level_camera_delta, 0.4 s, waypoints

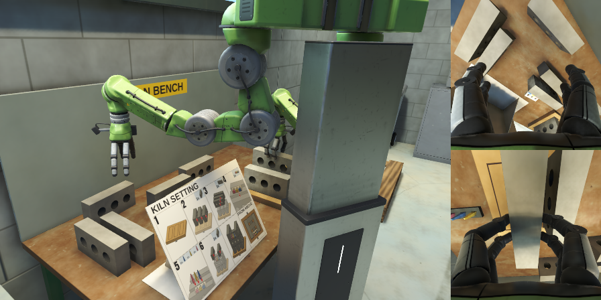R 240 500 1286, -1 100 0, -61 -1 -79, 43, tips 19 -29 146, 18 30 146, -18 30 146, -18 -29 146. L -337 420 958, 0 100 0, -13 0 99, 126, tips 18 74 147, 18 -74 147, -18 -74 147, -18 74 147. Base. Camera 681, 1 35 94, 100 -3 0

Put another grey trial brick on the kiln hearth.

R509544484500494499485t500533486i500452475m500453475r500546476 L500500500 B500500500
